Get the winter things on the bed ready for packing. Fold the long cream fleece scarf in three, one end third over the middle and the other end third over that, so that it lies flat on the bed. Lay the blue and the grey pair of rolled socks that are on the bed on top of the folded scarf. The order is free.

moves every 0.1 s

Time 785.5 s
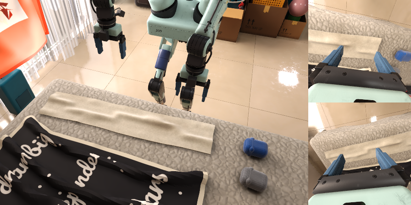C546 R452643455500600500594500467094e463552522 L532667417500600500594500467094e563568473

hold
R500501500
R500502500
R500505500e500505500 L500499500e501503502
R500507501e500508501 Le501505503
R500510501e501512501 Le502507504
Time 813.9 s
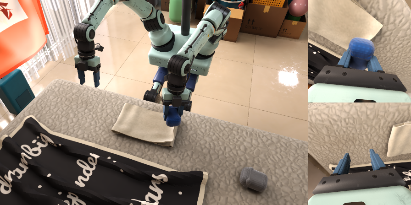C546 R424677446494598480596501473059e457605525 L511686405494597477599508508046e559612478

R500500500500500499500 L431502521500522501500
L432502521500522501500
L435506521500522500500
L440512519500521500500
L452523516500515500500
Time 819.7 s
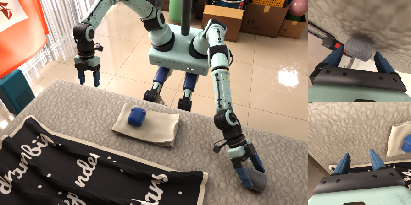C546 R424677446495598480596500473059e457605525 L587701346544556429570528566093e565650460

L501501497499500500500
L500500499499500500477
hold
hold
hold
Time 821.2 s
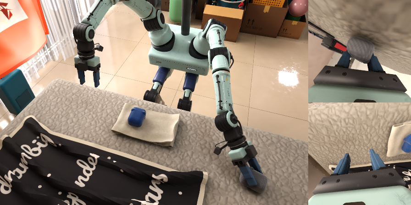C546 R424677446495598480596500473059e457605525 L588701345544555429570529565048e566651460

L500501500501500500490
L500501500501500500490
hold
hold
hold
L495484502500505500508
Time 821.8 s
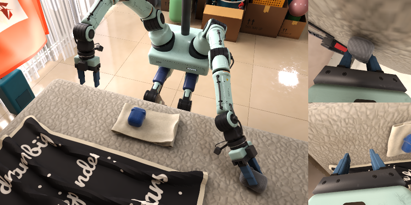C546 R424677446495598480596500473059e457605525 L588701345544555429570529566042e566651460

L490467505500511500500
L481451510500517500505
L473449517500520500500
L463458523500522500500
L455469530500523500500
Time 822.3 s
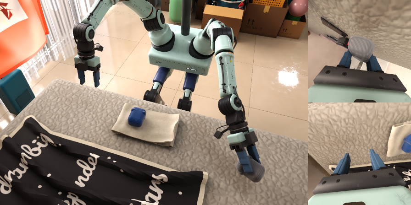C546 R424677446495598480596500473059e457605525 L580685350527555421583529549043e565628467

L448482535500523500500
L443492540501522500500
L441498542501522500500
L441499543501521500500e454480534
L441499543500521500507e456485534
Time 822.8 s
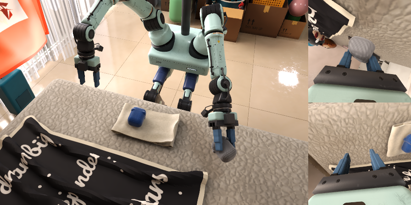C546 R424677446495598480596500473059e457605525 L557680365501555417594528520043e552612480

L440498543500521500500e463487533
L440498543500521500500e473486531
L440499543500522500500e480486528
L440499544500522500500e485486526
L440500544500522500500e489487525
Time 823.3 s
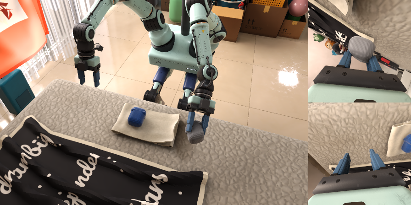C546 R424677446495598480596500473059e457605525 L532680383475555420595528490044e540607493

L440500544500522500500e492488523
L440502544500521500500e493491520
L445508540500520500500e491496515
L452516536500518500500e486503510
L465527527500512500500e479513504
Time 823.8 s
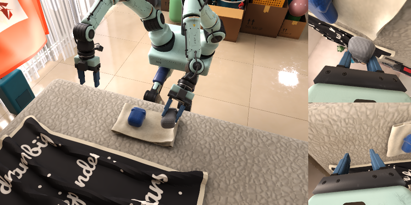C546 R424677446495598480596500473059e457605525 L508681401454555431589528463044e536604501

L476534519e474520501
L485538511e473525497
L491536507e476525496
L496525504e484518496
Le492509498
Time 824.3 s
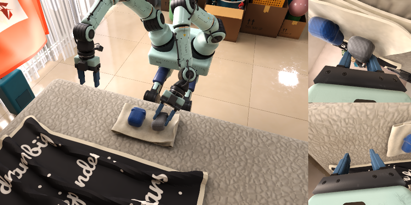C546 R424677446495598480596500473059e457605525 L501694406450555433586528458044e526612501

L500504500
L500501500
hold
hold
L500500500500500500524
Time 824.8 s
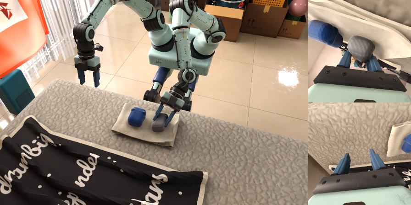C546 R424677446495598480596500473059e457605525 L501696406450555433586528458044e526613500

hold
hold
hold
L501499499500500500525
L504499499
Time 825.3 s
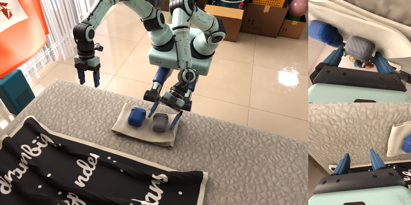C546 R424677446495598480596500473059e457605525 L501696406450555433586528458093e526613500

L508491502502500499500
L512479510504500497500e523473509
L515466515507500495500e538459514
L518459517509500494500e552453515
L520457515509500493500e564455512
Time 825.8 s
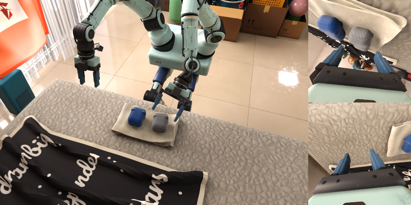C546 R424677446495598480596500473059e457605525 L507686411453563438588527460093e536602504

L520458509508500494500e558465510
L519460503507501494500e536478512
L519463498506500495500e510489515
L520465497507500494500e491496517
L520466498507499494500e484500516
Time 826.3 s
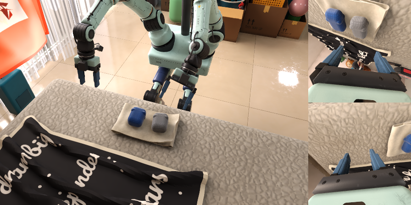C546 R424677446495598480596500473059e457605525 L515670412458572445589524462093e549592509

L518470498506499495500e484501512
L512481499504499497500e490502507
L506491499502500498500e495501502
L501498500
hold
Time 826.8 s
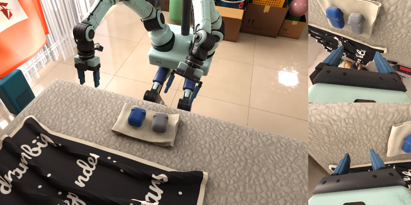C546 R424677446495598480596500473059e457605525 L519663411461576448591522464093e545593512

hold
hold
hold
hold
hold
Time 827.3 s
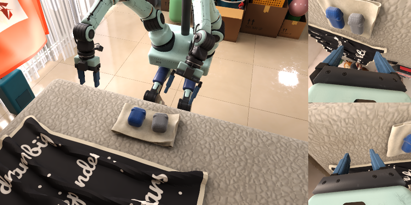C546 R424677446495598480596500473059e457605525 L519663412461576448591522464093e545593512

hold
hold
hold
hold
hold
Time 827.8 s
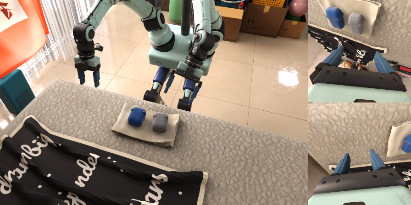C546 R424677446495598480596500473059e457605525 L519663412461576448591522464093e545593512

done
